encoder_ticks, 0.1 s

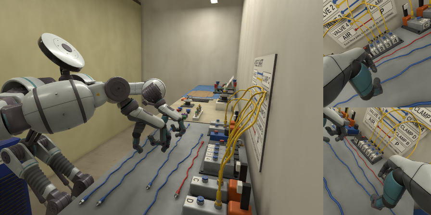R joints 125 61 -75 108 77 -68 26, 785 -259 121, 2 0 -100, 92 38 2, 41, tips 21 16 147, 22 100 148, 9 54 93. L joints 127 37 -86 111 54 -82 77, 786 35 65, 5 -3 -100, -100 -2 -5, 9, tips 24 -37 133, 26 -79 135, 8 -54 93. Torso joints 281. Base. Camera 1027 -892 433, -30 93 -22, 95 32 1
3467,2742,1189,3273,2925,1272,2341,41,21,16,147,22,100,148,9,54,93,3496,2474,1068,3311,2665,1119,2921,9,24,-37,133,26,-79,135,8,-54,93,281,0,0,2048

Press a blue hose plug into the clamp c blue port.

3446,2763,1176,3297,2925,1297,2328,42,21,16,147,22,101,148,9,54,93,3496,2487,1061,3334,2661,1115,2912,9,24,-38,133,26,-79,135,8,-54,93,279,0,0,2048
